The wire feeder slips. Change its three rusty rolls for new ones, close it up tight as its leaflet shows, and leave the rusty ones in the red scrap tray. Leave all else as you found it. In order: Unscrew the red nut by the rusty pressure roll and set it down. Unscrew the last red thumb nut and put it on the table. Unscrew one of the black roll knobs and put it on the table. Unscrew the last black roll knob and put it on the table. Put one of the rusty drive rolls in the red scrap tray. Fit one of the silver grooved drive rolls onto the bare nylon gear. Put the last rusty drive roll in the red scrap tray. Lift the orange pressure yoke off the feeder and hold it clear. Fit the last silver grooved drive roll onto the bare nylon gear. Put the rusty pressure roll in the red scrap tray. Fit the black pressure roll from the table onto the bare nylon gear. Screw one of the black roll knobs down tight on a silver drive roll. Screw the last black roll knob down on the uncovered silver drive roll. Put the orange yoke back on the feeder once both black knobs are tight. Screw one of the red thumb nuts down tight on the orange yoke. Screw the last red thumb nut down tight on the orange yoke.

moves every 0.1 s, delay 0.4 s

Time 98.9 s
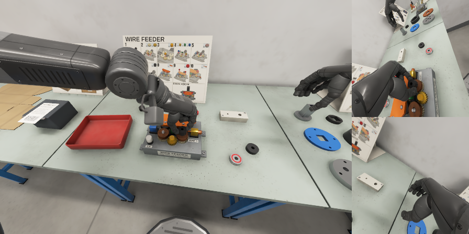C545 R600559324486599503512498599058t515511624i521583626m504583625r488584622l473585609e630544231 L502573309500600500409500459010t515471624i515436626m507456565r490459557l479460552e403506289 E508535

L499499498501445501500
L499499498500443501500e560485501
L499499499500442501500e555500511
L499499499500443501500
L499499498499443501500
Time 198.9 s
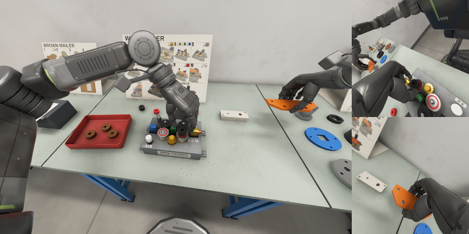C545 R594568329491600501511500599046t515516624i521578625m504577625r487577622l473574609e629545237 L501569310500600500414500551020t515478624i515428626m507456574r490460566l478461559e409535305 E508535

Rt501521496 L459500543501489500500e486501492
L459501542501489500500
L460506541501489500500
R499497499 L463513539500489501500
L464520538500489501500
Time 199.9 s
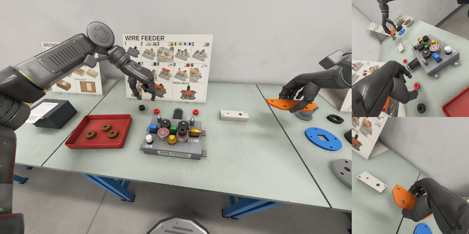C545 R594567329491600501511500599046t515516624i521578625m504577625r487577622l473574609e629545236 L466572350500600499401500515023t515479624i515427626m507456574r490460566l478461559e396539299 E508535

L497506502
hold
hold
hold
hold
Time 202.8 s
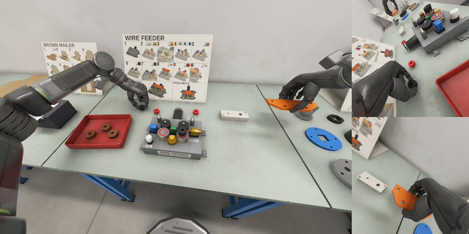C545 R594567329491600501511500599046t515516624i521578625m504577625r487577622l473574609e629545236 L457592360500600500400500503011t516472624i515437625m507456570r490460562l479461556e393549298 E508535

L520460467
L523466462i503516495m500500497l500499498e494482492
L525472459500499500500
L527480457m500499498r499499499l500499499
L528487454
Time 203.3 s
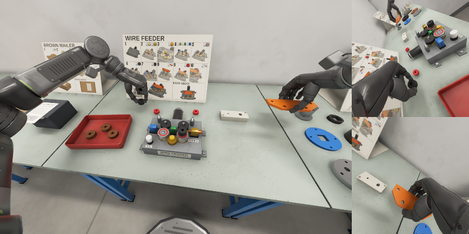C545 R594568329491600501511500599046t515516624i521578625m504577625r487577622l473574609e629545236 L460577354500600500400500502011t516472624i515437626m507456566r490460558l479460553e392542296 E508535

L529493452499499500500
L530497451r500498499
L529501453500499499500e500491498
L525505458500499499500
L517510470
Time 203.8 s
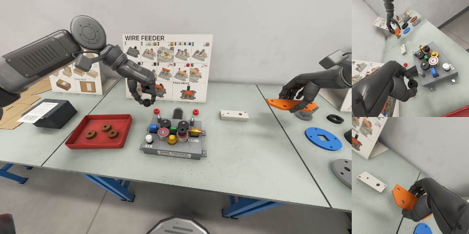C545 R594567329491600501511500599046t515516624i521578625m504577625r487577622l473574609e629545237 L473565333499600501400499500011t515472624i516437626m507455562r490458556l478458551e388535292 E508535

L508516485
L501515496
L499508500
hold
hold
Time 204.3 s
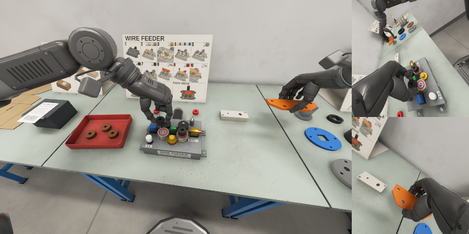C545 R594567329491600501511500599046t515516624i521578625m504577625r487577622l473574609e629545237 L486566312500600500400500499011t515472624i516437626m507455562r490457556l478458551e389532292 E508535

hold
hold
hold
hold
L498499499
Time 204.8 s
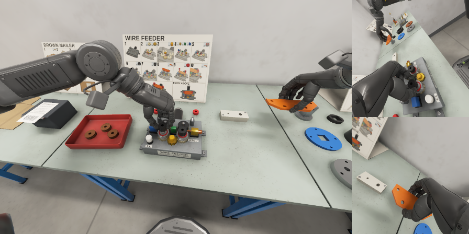C545 R594567329491600501511500599046t515516624i521578625m504577625r487577622l473574609e629545237 L486570311500600500400500499011t515472624i516437626m507455562r490457556l478458551e389534292 E508535

hold
Lt502485496
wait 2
L499500500
L499502500
L499503499
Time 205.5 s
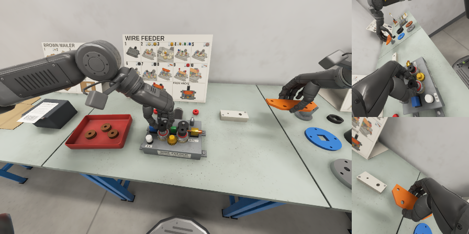C545 R594567329491600501511500599046t515516624i521578625m504577625r487577622l473574609e629545237 L486570311500600500400500499011t516472624i516437626m507455562r490457556l478458551e388534292 E508535

L499503499
L499503499
L499503499
L499502499
hold
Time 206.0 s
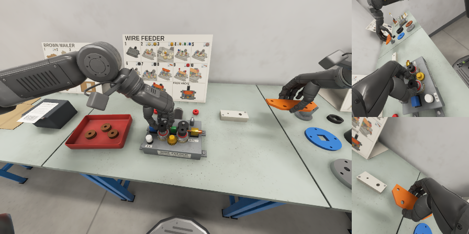C545 R594567329491600501511500599046t515516624i521578625m504577625r487577622l473574609e629545237 L486571311500600500400500499011t516472624i516437626m507455562r490457556l478458551e388534292 E508535

hold
L499500499500485500500
L499500499500471500500e494487490
L499500499500463500500
L499500500500468500500
L499500500500495500500
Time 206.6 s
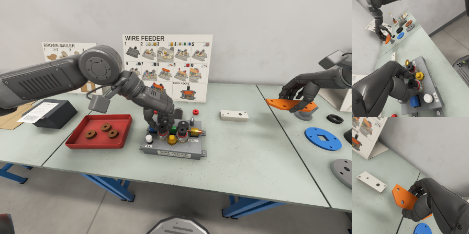C545 R594567329491600501511500599046t515516624i521578625m504577625r487577622l473574609e629545237 L486573311500600500400500499011t516472624i516437626m507455562r490457556l478458551e388535292 E508535

L498500501501524500500t506485496e502522508
L498500501500544500500e506541518
L498501501500553500500
L498501500500558500500
L498500500500560500500t498486496i501515495
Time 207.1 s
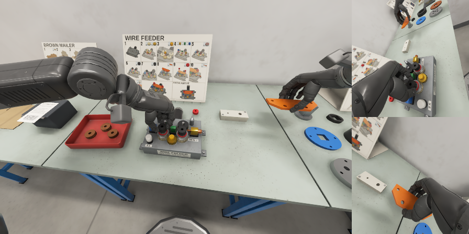C545 R594567329491600501511500599046t515516624i521578625m504577625r487577622l473574609e629545237 L486572311500600500409500459011t513472624i517438626m507455562r490457556l478458551e386530289 E508535

L499499500499548499500
L499497500499527499500
L499496500t496486496
hold
hold
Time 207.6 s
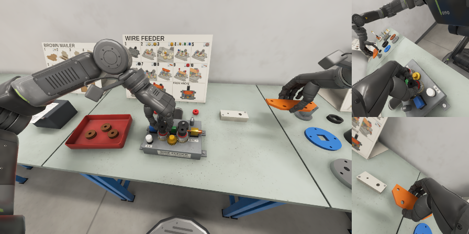C545 R594568329491600501511500599046t515516624i521578625m504577625r487577622l473574609e629545237 L486573311499600500410499543011t520472624i516437626m507455562r490457556l478458551e396544300 E508535

hold
Lt497490497i502512496
L500498500t499496499i501504499
Lt500501500i500499500
L500498500t500501500i500499500
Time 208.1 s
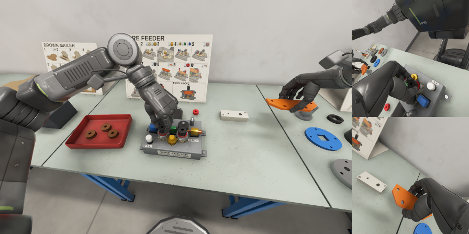C545 R594567329491600501511500599046t515516624i521578625m504577625r487577622l473574609e629545237 L486572311499600499422500563011t519472624i515437626m507455562r490457556l478458551e401545303 E508535

L500499500t500502500i500499500
L500499500501498500500t499502500i499498500
L499499499501483500500t499506500i500493500m500501502r500501501l500501501
L499499499500468500500t497509500i500489499m500501506r500501502
L498499498500459499500t497507500i500492499m500501508r500502506l501502505e473491480
L497499497500460500500t497502500i500497499m499501507r500501504l501501504
L490497489501473503500m499500506r500501507l501502504
L482496482501489506500i500501500l501502503
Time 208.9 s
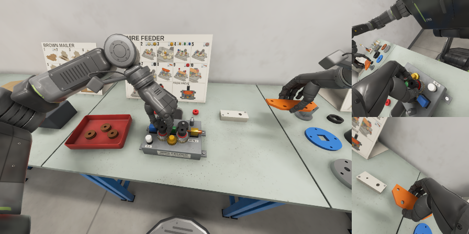C545 R594568329491600501511500599046t515516624i521578625m504577625r487577622l473574609e629545236 L486572311499600500414499550019t519477624i515430626m507456563r490457556l478459551e399545302 E508535

L477496486501498505500r500501504
L476498496m500500501r500500502l500500502
L479499508m500500501
L486499516r500500501
L497499521l500499501
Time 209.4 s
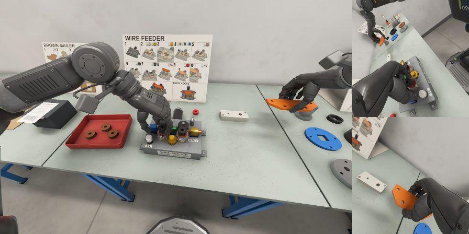C545 R594567329491600501511500599046t515516624i521578625m504577625r487577622l473574609e629545237 L481572307494600501400494507025t516481624i515425625m506456573r490459564l479462557e388541293 E508535

L508500521e512496511
L518500514
L523500503i498493501
L522500489i499491502
L516500478i499489502
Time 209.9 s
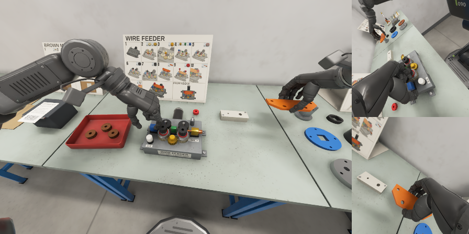C545 R595567329491600501511500599046t515516624i521578625m504577625r487577622l473574609e629545237 L475572313494600501400494507023t516481624i516430625m506457574r490460566l479461559e385542290 E508535

L504500472i500492501
L492499475
L482499486i501502499
L478500497i501504499
L480500509i501504499
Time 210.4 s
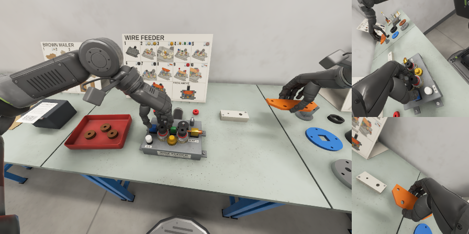C545 R594567329491600501511500599046t515516624i521578625m504577625r487577622l473574609e629544236 L483572311493600501400493507027t515481624i514422626m506456574r490460566l479461559e390540294 E508535

L486499517i500502500
L497499521
L508499521e514496512
L518500514e518493515
Rt502521496r500498500 L523500503i498493501
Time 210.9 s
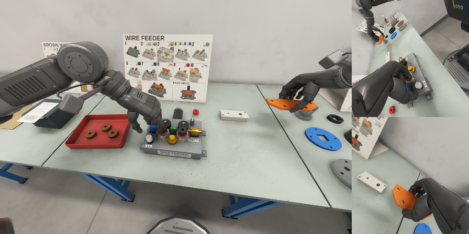C545 R594567329491600501511500599046t515516624i521578625m504577625r487577622l473574609e629545237 L475572308493600501400493507025t515481624i516425625m506456574r490460566l479461559e384542290 E508535

L522500489i498491501
L516500478i498488502
L505500471i500490501
L492499474
L482499486i501502500
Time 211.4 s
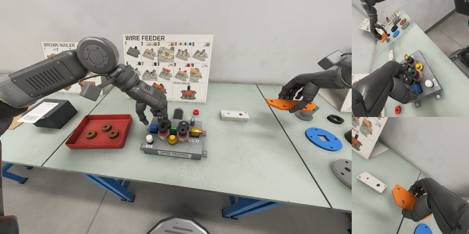C545 R595568329491600501511500599047t516516624i521578625m504577625r487577622l473574609e629545236 L481572315493600501400493507021t515481624i515433624m506456574r490460566l479461559e389541293 E508535

L478500498i501504500
L480500510i501505499
L487499517
L498499520
L508499521i498500500e512496511
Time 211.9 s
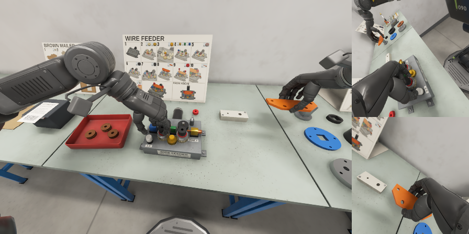C545 R594567329491600501511500599047t516516624i521578625m504577625r487577622l473574609e629545237 L479572307493600501400493507027t515481624i515422626m506456574r490460566l479461559e386541292 E508535

Rt500521496i500488498 L518500514i498496501
L523500504i498492501
L521500490i498490502
L517500480i499488502
L510499480i500491501
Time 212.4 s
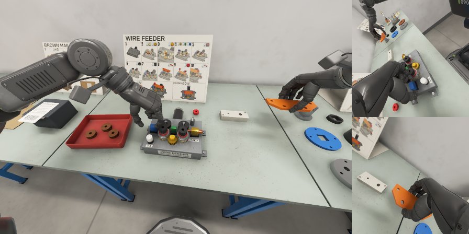C545 R595567329491600501511500599047t516516624i521578625m504577625r487577622l473574609e629545237 L477572315494600500400494507022t515481624i516432624m506456574r490460566l479461559e386542292 E508535

L503498489
Li501502500
Li501504499
hold
Li500503500
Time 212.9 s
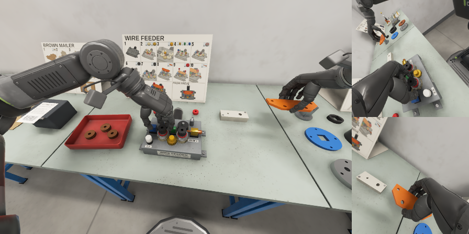C545 R594567329491600501511500599046t516516624i521578625m504577625r487577622l473574609e629545237 L484572311493600501400493507027t515481624i514421626m506456574r490460566l479461559e390540295 E508535

L498499497
L494499490
L488499485
Rt499521496 L482499487
L478499496
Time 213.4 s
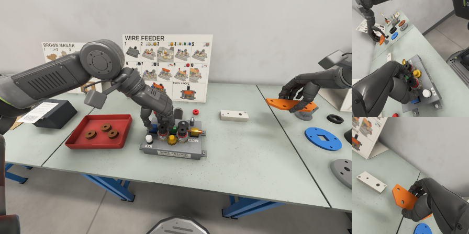C545 R594568329491600501511500599046t516516624i521578625m504577625r487577622l473574609e629545237 L484572310493600501400493507025t515481624i515425625m506456574r490460566l479461559e390540295 E508535

L480500508
L486500517
L498500521e506497505
L508499521e514495512
L518499514i499496500
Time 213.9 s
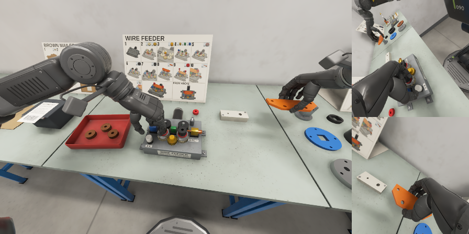C545 R594567329491600501511500599046t515516624i521577625m504577625r487577622l473574609e629545237 L477572307493600501400493507025t515481624i515425626m506456574r490460566l479461559e385541291 E508535

L523500503i498493500
L521500489i498490500
L516500478i499488501
L504499471i500490501
L492499475
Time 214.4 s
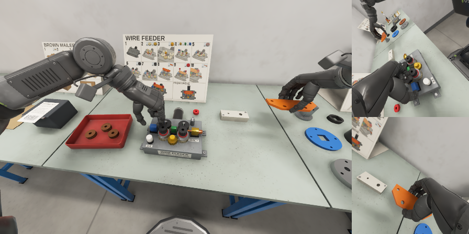C545 R595568329491600501511500599046t515516624i521577625m504577625r487577622l473574609e629545237 L479572316493600501400493507021t515481624i516434624m506456574r490460566l479461559e388541293 E508535

L482499486i501502500
L478500497i501505500
L480500509
L487500517i500503500
L498499521e506497505
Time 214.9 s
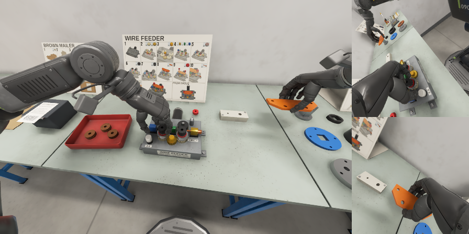C545 R594567329491600501511500599046t515516624i521577625m504577625r487577622l473574609e629545237 L481572307493600501400493507027t515481624i514420626m506456574r490460566l479461559e388540294 E508535

L508499521
L518500514i498496500
L523501503i498493501
L522500489i498490501
L516500478i499488501
